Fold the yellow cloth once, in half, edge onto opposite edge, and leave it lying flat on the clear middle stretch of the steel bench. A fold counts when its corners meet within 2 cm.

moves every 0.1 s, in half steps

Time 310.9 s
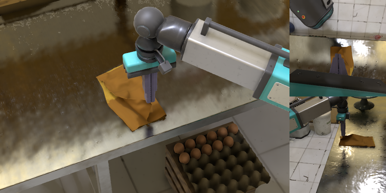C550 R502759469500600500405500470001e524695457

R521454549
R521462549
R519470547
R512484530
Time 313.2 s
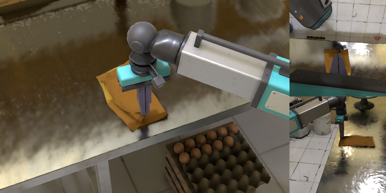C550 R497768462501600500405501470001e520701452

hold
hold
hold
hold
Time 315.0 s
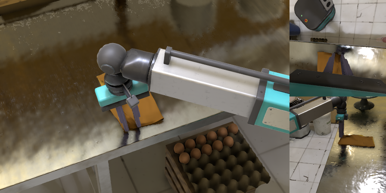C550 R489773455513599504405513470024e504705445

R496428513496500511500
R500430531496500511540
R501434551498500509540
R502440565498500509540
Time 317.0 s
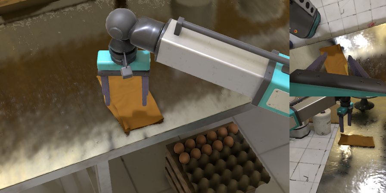C550 R486760461500600499400500506088e509692455

R495542421498538500460
R496536434498532500460
R498520460498520500460
R500506488498508500460
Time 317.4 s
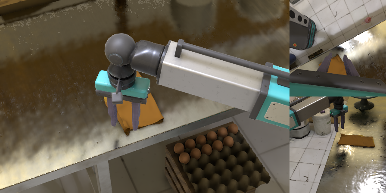C550 R485766449499600498403500525038e509699443

R500500500498500500460
R500498502500500500472
R500498500500500500500
hold
hold
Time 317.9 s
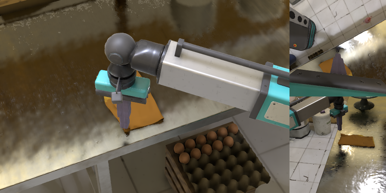C550 R485765449499600498403500525000e509698443

R512510520502500500500
R521522535504500499500
R513534526
R498540509
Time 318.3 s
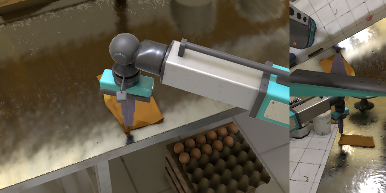C550 R487770454500600500403500525000e511702446

R490540500
R489532498
R493516497
hold
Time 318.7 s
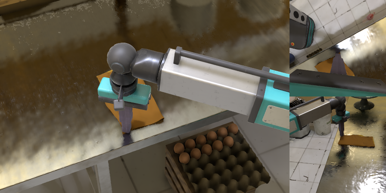C550 R485776453500600500403500525000e509708446

hold
hold
R500466500500500500510
R500430500500500500540
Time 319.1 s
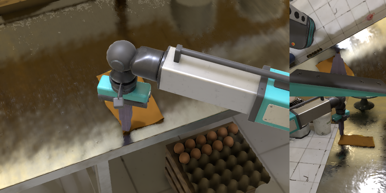C550 R485772453500600500403500525000e509706446

R499410496500500500540
R500406492500500500540
R499408486500500498540
R499418484500500498540
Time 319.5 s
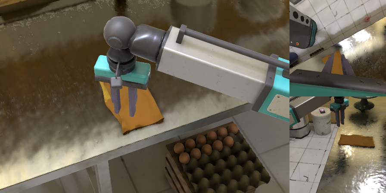C550 R485752451500600500403500525040e509689444

R500450488500500500540
R501484496500500500540
R500500500498500500540
R500502502498500500540
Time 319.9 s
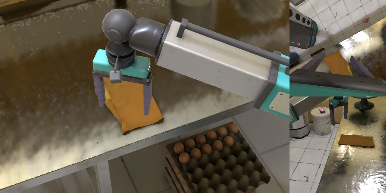C550 R485748450500600499403500525118e509683443

R500500500500500500500
R500500500
hold
hold
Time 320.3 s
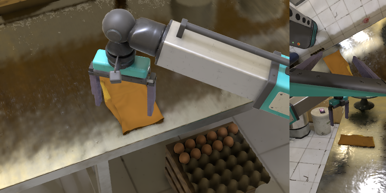C550 R485748450500600499403500525128e509683443

hold
hold
hold
hold
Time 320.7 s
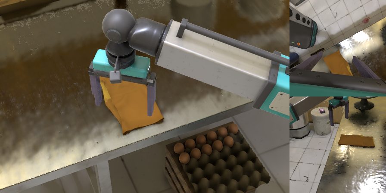C550 R485748450500600499403500525128e509683443

hold
hold
hold
hold
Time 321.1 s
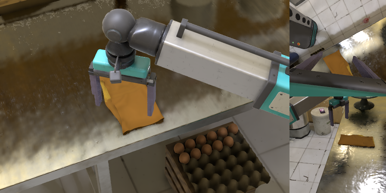C550 R485748450500600499403500525128e509683443

done
